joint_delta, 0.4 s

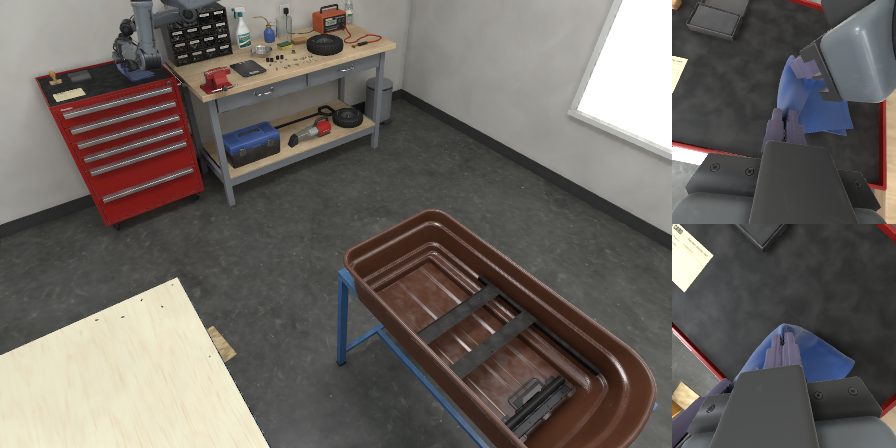R joints 31 -15 -34 48 -6 -53 10, 597 119 1067, 40 26 -88, 54 -84 0, 4. L joints -7 12 -14 99 -11 -44 13, 514 163 1075, 67 -20 -72, -29 -96 0, 8. Torso joints 753. Base. Camera -1779 1496 2049, 40 -62 -68, -84 -55 0

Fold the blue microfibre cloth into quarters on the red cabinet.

R499504504504495500497498 L502497492497512499494499 B500500500
